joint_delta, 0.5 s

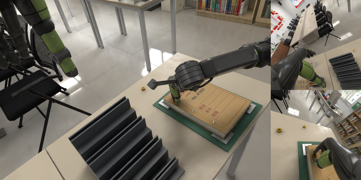R joints 61 57 -67 113 -142 101 -81, 485 -331 47, 1 0 -100, 62 -79 1, 7, tips 10 31 124, 16 62 125, 7 45 63, -10 43 56, -22 42 51. L joints 112 7 -53 69 61 -115 50, 515 30 450, 0 0 -100, -100 0 0, 96, tips 15 12 123, 21 -106 124, 4 -106 125, -13 -107 122, -28 -104 102. Torso joints 336. Camera 270 132 567, 49 -57 -66, -83 -53 -16

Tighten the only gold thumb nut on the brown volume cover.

R502501501502503504500504t503497500i500501500m500500500r500500500l500500500 L500500500501500500500500
